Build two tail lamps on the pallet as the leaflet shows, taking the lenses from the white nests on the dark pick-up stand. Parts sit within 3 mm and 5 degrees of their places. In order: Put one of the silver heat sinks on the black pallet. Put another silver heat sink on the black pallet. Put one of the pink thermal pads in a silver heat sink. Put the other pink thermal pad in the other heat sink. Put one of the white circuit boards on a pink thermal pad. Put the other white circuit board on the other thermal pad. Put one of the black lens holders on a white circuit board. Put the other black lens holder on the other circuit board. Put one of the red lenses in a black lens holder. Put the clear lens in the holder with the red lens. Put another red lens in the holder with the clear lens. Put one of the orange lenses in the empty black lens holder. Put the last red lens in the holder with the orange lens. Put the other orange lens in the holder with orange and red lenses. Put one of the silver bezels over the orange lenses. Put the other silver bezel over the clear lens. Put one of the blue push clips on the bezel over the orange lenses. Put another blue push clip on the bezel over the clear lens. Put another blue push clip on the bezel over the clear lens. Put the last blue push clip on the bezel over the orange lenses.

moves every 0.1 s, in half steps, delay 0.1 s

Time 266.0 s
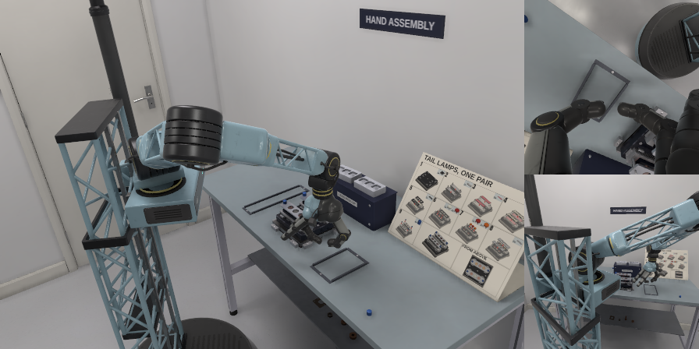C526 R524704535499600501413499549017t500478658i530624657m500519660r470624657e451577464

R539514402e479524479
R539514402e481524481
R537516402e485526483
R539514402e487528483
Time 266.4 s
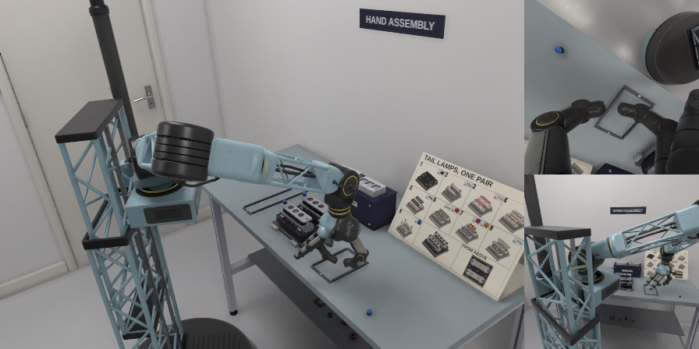C526 R534707512499600501413499549017t500478658i530624657m500519660r470624657e446583458

R539514404e493530486
R537518408e499532488
R534522416e503532490
R528524431e504528492
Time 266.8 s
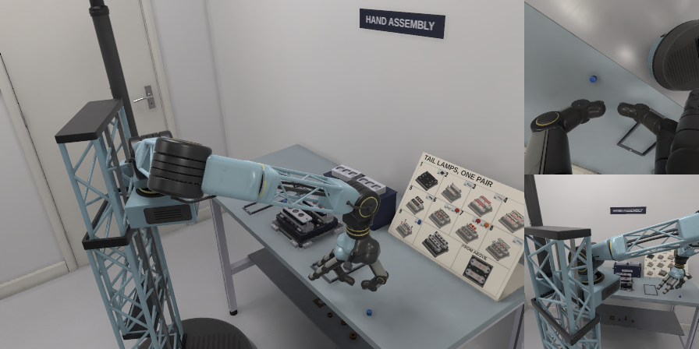C526 R543711491499600501413499549017t500478658i530624657m500519660r470624657e445590455

R519524451e506524494
R511518475e504516496
R505512490
hold
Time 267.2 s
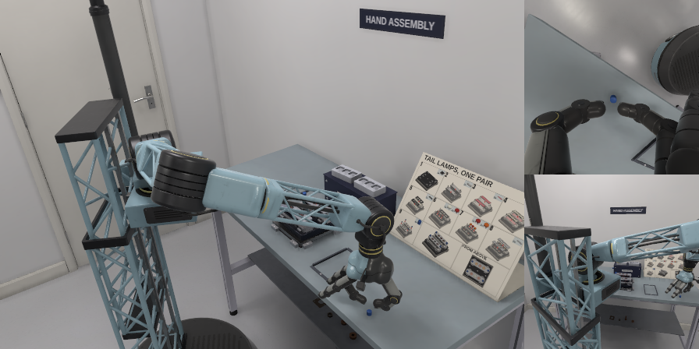C526 R547716480499600501413499549017t500478658i530624657m500519660r470624657e446596453

R500502500
hold
hold
hold
R500504506
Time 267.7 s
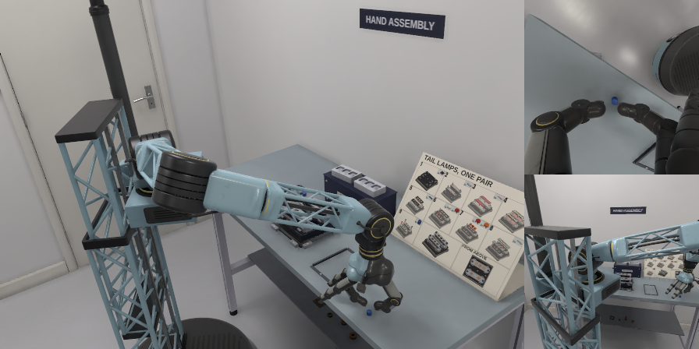C526 R547717479500600500413500549017t500478658i530624657m500519660r470624657e446597453

R499508512
R497516516
R497522514
R500526508
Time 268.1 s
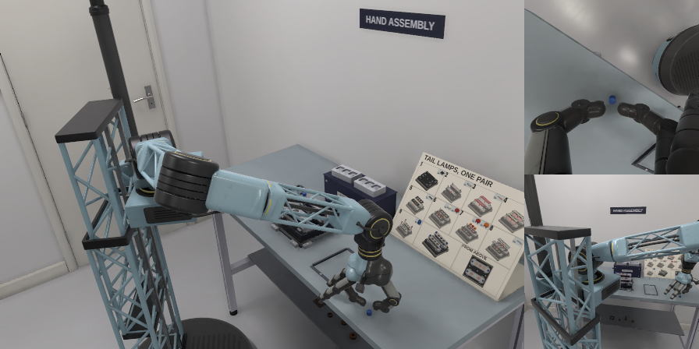C526 R547719482500600500413500549017t500478658i530624657m500519660r470624657e447597454

R500524502
R500520500e504516498
R500512500e500510498
R500506502e498506498
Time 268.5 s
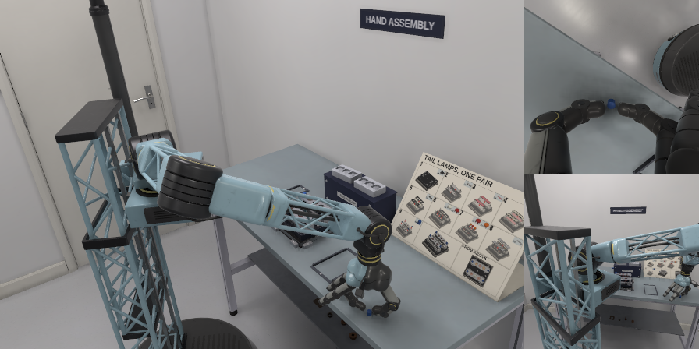C526 R547724482500600500413500549017t500478658i530624657m500519660r470624657e448600454

hold
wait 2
Rt500504500m500496500
Rt500505500m500495500
Rm500495500
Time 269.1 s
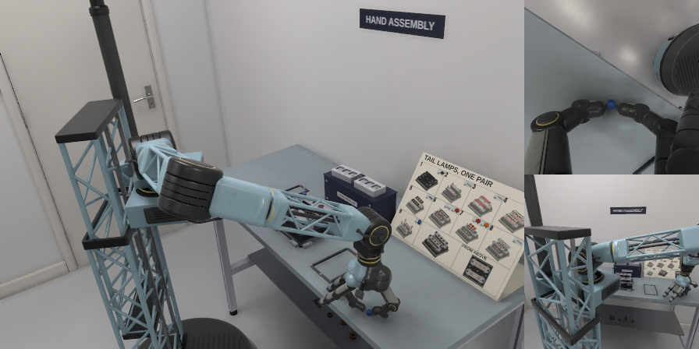C526 R547724482500600500413500549016t500479658i530624657m500519660r470624657e448601453

Rt500504500m500495500
Rt500504500m500495500
Rt500504500m500495500
Rt500500498m500497498r500499501
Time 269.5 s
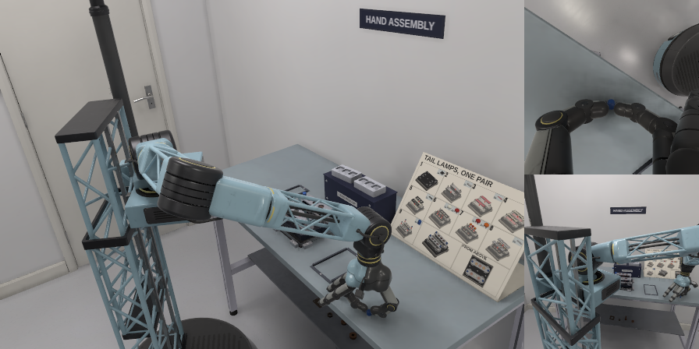C526 R547724482500600500413500549006t500483658i530624657m500514661r470624657e448601453

Rt500500498i500497503r500494505
R500502500i500495504m500497497r500493506
R500504500i500494505r500493506
R500504500t500502499i500495504m500498499r500493505
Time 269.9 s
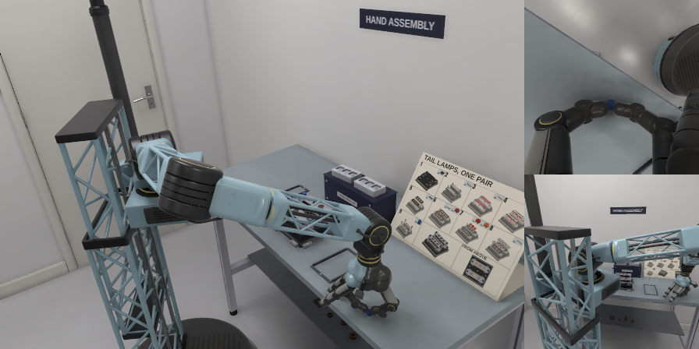C526 R547724482500600500413500549006t500483658i530622660m500512660r470620661e448601453

R500504500i500494504r500496503
R500500500
R500496500i500495503r500497502
R500486500i500496503
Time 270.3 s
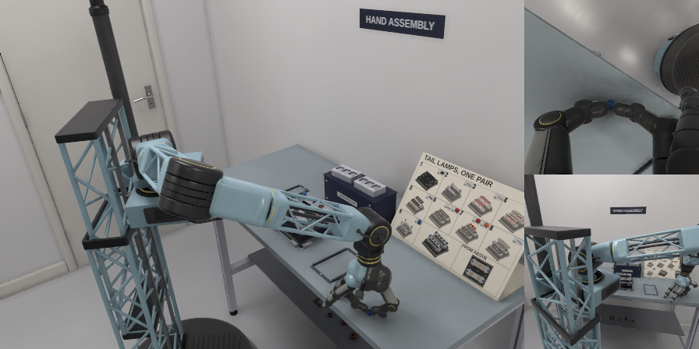C526 R547725482500600500413500549006t500483658i530614665m500513660r470614665e448601453

R500474500
R500464502
R500458502e490478501
R500460500e490480501
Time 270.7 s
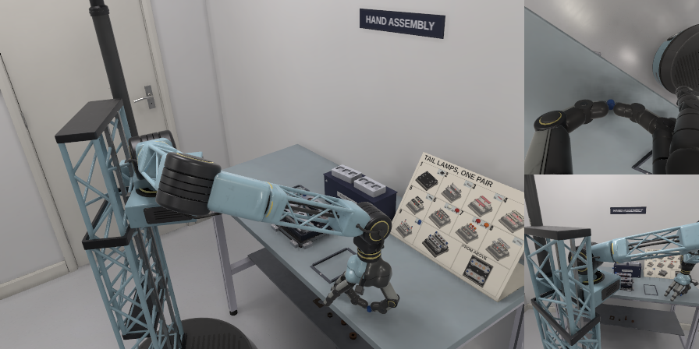C526 R547720483500600500413500549006t500483658i530611668m500513660r470611667e447597454

R500470498e492486502
R500484500e498492502
R500492500e498496500
hold
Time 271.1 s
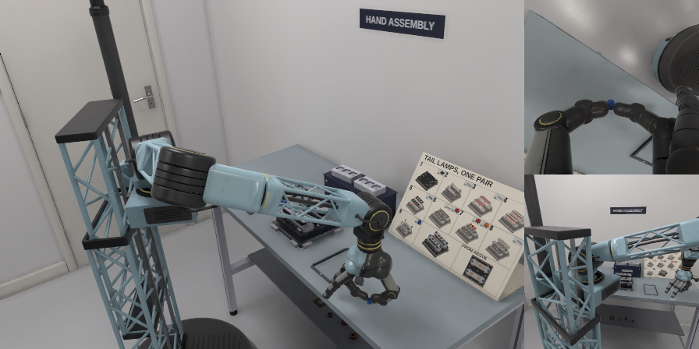C526 R547714482500600500413500550006t500483658i530610668m500513660r470611667e446594454

R500500500
hold
R498498506t500503499i500498501m500495498r500497502
R495492516500498500500t500504498i500494503m500494497r500493504
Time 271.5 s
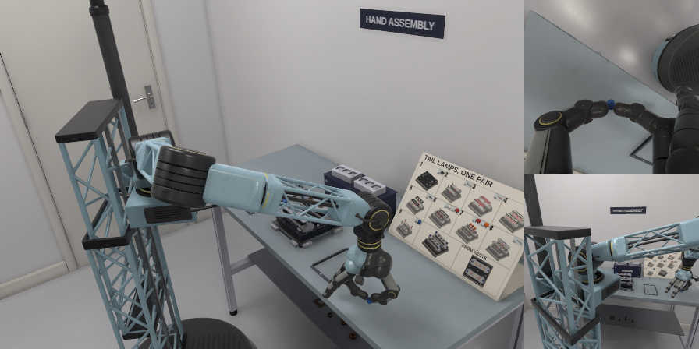C526 R547713482500600500413500549006t500483658i530610668m500513660r470611667e446594454

R488484533i500492505r500492505
R481478557500496500500i500492505r500492505e498476508
R474476579500494500500i500492504r500492504e499472510
R467476594500492500500e501468512
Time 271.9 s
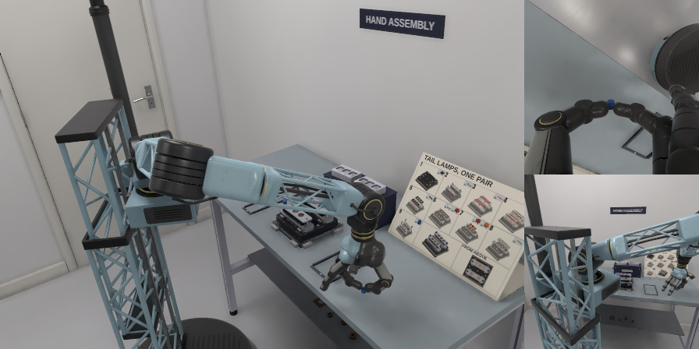C526 R544710489500600500412500548006t500483658i530603673m500513660r470604672e445590455

R465478602500490500500i500496502r500496502e509466517
R463480604500490502500i500497501r500496502e515470519
R462482606502492502500e517472519
R462482606502492502500e521474521
